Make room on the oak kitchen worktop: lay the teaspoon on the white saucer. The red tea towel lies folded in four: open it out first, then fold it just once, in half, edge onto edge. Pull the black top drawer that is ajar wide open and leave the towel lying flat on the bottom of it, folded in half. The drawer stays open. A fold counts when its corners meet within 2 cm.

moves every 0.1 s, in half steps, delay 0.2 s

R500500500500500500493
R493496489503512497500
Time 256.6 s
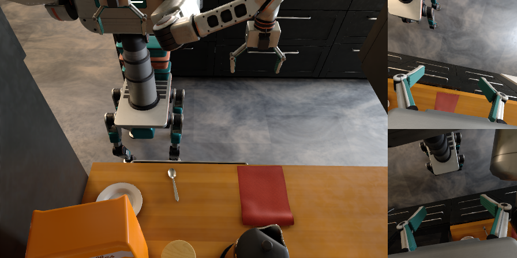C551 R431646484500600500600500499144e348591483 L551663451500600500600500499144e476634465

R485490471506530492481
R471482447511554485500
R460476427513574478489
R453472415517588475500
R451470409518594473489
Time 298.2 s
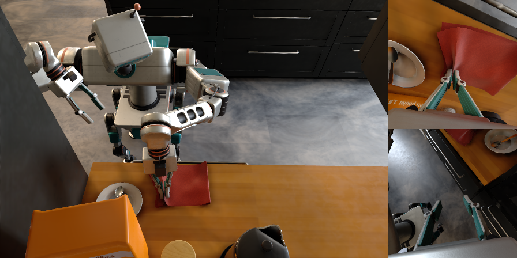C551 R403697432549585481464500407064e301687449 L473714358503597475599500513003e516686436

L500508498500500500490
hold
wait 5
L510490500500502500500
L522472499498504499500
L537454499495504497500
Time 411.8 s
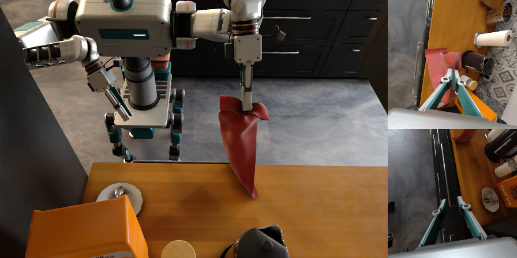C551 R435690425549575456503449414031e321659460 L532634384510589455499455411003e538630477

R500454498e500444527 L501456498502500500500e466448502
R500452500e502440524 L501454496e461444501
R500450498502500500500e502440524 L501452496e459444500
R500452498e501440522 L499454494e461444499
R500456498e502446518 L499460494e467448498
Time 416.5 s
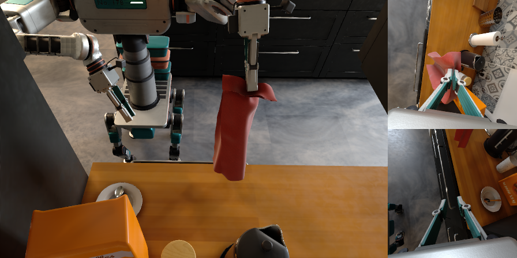C551 R440689419546580462497459409031e327641468 L532616382510590457499457410003e523608477

R534634469518514500500
R532630470516514500500
R530612472515512501500
R527594477
R526574479
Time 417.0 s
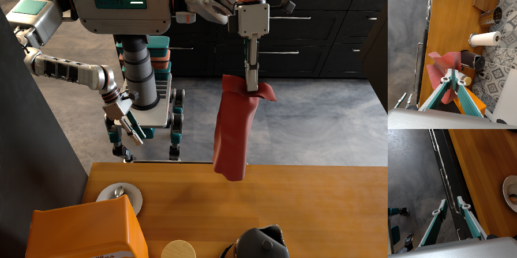C551 R447717413542585469488471405031e341657466 L532616382510590457499457410003e523608477

R522564482502502500500
R522556482
R522552482
R525550484
R525550484
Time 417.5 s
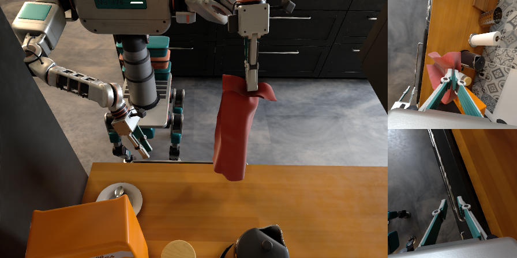C551 R451730409541586471486474404031e350665467 L532616382510590457499457410003e523608477

R523550484
R521548485
R516534488
hold
hold
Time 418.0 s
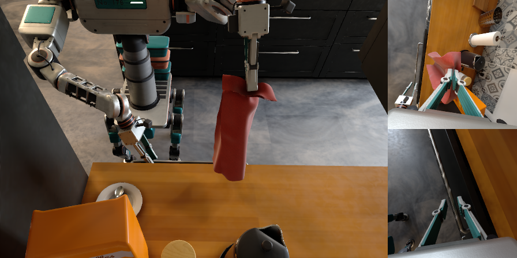C551 R455739406541586471486474404031e356669468 L532616382510590457499457410003e523608477

R500502498498500500469
R500500500
R500500500500500500500
hold
hold
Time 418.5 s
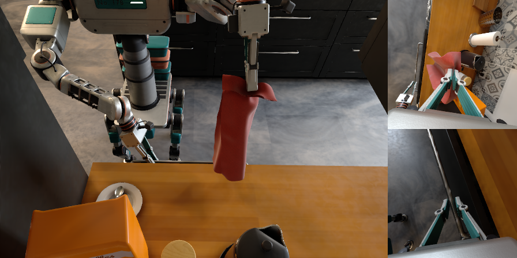C551 R456740405541586470487473405014e358670468 L532616382510590457499457410003e523608477

hold
hold
hold
R501500520
R502500549504504499500
R502500584506502499500
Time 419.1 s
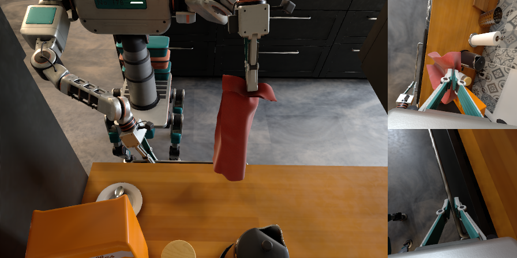C551 R456740405541586470488473404013e358670468 L532616382510590457499457410003e523608477

R502500617510500500500
R501500633510498500500
R501500640512498499500
R501500642512498497500
R501500642512498497500
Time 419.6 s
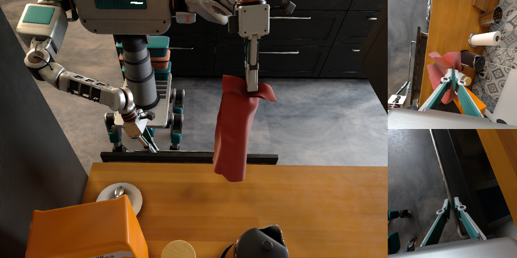C551 R456740420541587473490475404013e352670468 L532616382510590457499457410003e523608477

R502500644512498499500
R502500644512498499500
R502500644512498499500 L500498502
R502500646512496499500
R502500646512496499500
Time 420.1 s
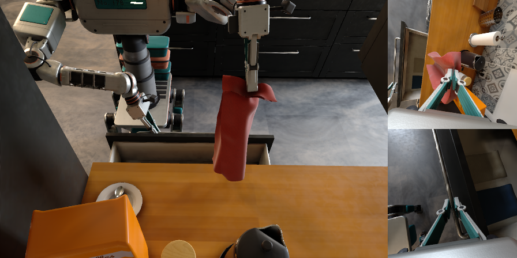C551 R456740447541589479494480402012e346670468 L532616382510590457499457410003e523608477

R502500646512496499500
R502500646512498499500
R502500646512498499500
R503500639512496499500
R502500627512496499500
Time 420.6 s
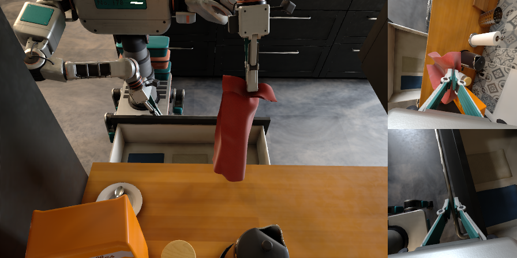C551 R457740472541590484497485401011e347671468 L532616382510590457499457410003e523608477

R502500600
R502500567
R501500539506498499500
hold
hold
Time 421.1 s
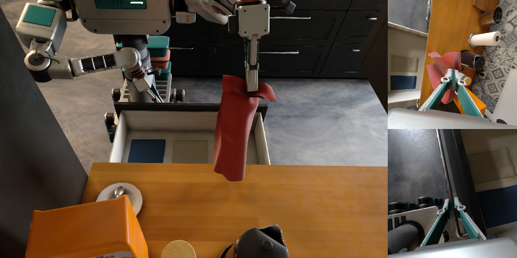C551 R457740488542590489498488401011e350673469 L532616382510590457499457410003e523608477

hold
R501500514
R502500518
R501500522
R502500526
R503500530
R501500531
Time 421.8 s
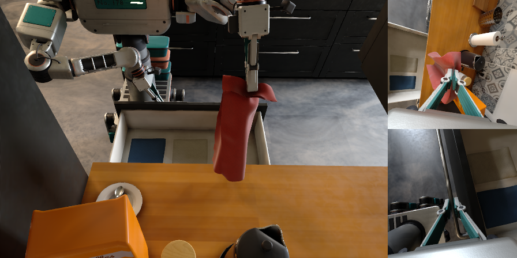C551 R457740488542590489498489401011e350673469 L532616382510590457499457410003e523608477

R501500531
R503500530
R503500528
R503500528
R503500528
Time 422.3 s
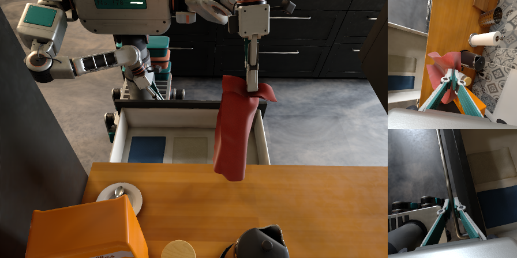C551 R457740492542590489498489401011e351673469 L532616382510590457499457410003e523608477

R501500531
R501500531
R501500531
R503500528
R503500528
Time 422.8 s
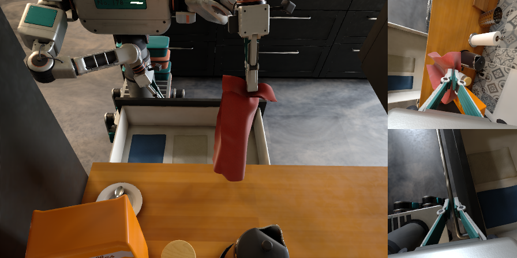C551 R457740495542590489498489401011e352674469 L532616382510590457499457410003e523608477

R501500529
R501500531
R502500533
R500500502500500500500
R500500502502498500500
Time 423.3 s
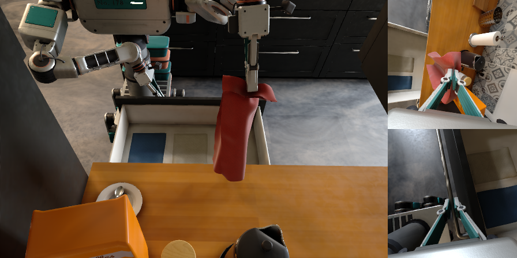C551 R457740497542590489498489401011e353674469 L532616381510590457499457410003e523608477

hold
hold
R500500502502500500500
hold
hold
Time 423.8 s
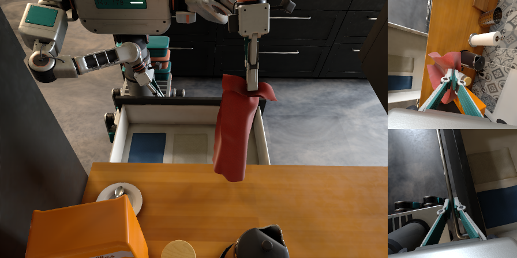C551 R457740497542590489498489401011e353674469 L532616382510590457499457410003e523608477

hold
hold
hold
hold
hold
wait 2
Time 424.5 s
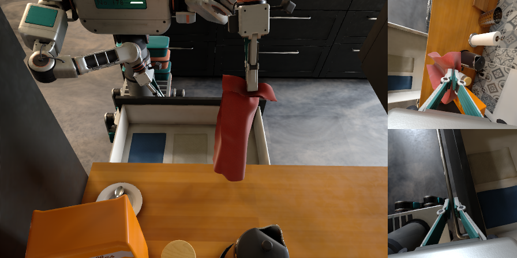C551 R457740497542590489498489401011e353674469 L532616382510590457499457410003e523608477

R499476502502500500525 L504500524
R497452503 L508502550500500502500
R492424502 L515502581
R485404499501500498500 L519502604503502503500e622534555
R479414489501502494500 L520506617e628514578
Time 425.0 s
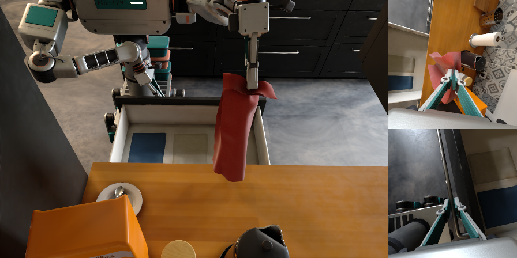C551 R457735497542590490499490401032e353671468 L533616387509590457499457410003e531613479

R476420477501504487500 L521516620507502502500e621498592
R465422459500508475500 L519524623509502504500e611494601
R456422445500510465500 L518530625510502506500e601498603
R448424430500512457500 L519538623510502506500
R445424425501512454500 L520546619512502505500e582510600
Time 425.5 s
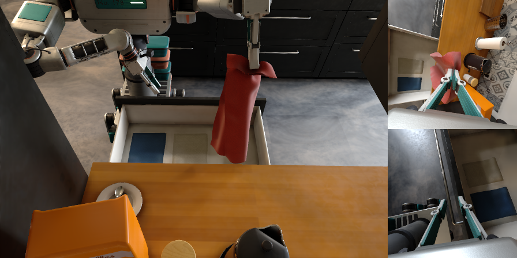C551 R452720493549587489495490401036e345665467 L537617407509590457498457410003e551615491

R442426423501512452500 L522552616512502505500e573514598
R440424422500514451500 L521554614512502505500
R439426420500514451500 L519560611512502505500
R439424420500514451500 L517564605512502505500
R441424420500514451500 L513570598514500505500
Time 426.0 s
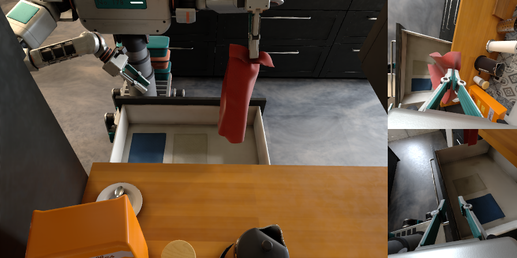C551 R442705479572568484485494401036e315672475 L541626429507592462498462408003e568618510

R442426421499514453500 L510572592513500503500
R448434430500512457500 L505576587513500501500
R457446440500510465500 L503580582513500501500
R472466461500506475500 L502582578513500501500
R485482479 L501582572513500501500
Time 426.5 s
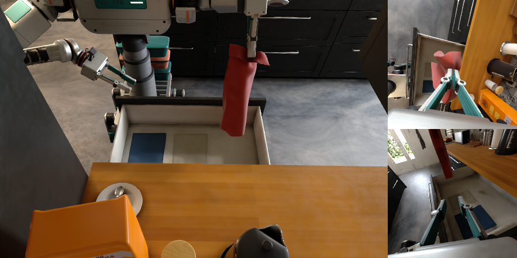C551 R430691465587544477475500403036e293678491 L544639447505595468498468405003e577626525

R494492491 L499572564511500502500
L500558551509500502500
L500538533506500501500
L500520518
hold
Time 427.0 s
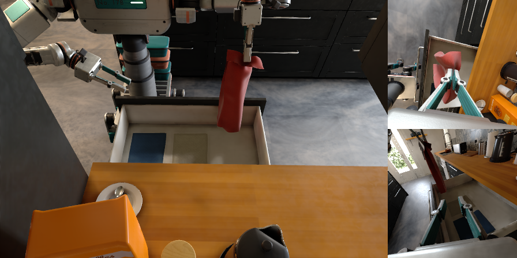C551 R428688461590536476473502404036e288679496 L544654461505596474499474403003e582635536

hold
hold
hold
hold
hold
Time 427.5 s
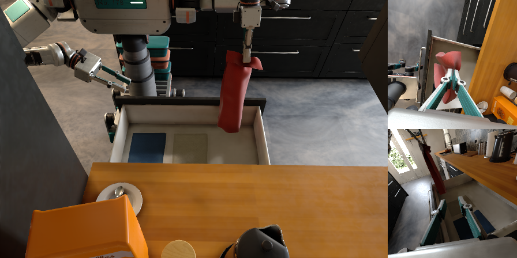C551 R428688461590536476473502404036e288679496 L544655462505597475499475403003e582635537

hold
hold
hold
hold
hold
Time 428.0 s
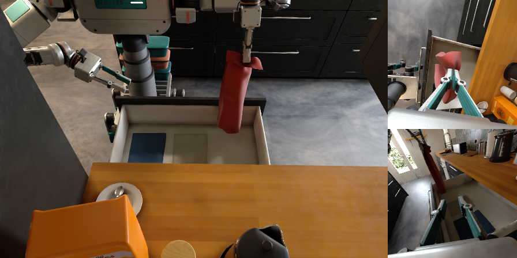C551 R428688461590536476473502404036e288679496 L544655462505597475499475403003e582635537

hold
hold
hold
hold
hold
hold
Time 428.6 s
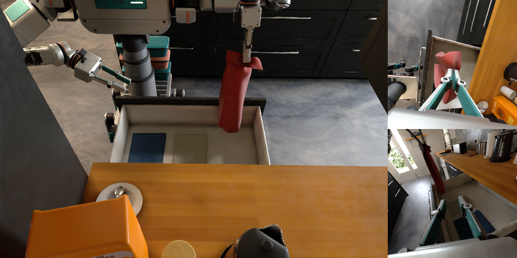C551 R428688461590536476473502404036e288679496 L544655462505597475499475403003e582635537

hold
hold
L504510517502494501500
L508520535504490501500
L513528552506486501500
L515532560508484500500
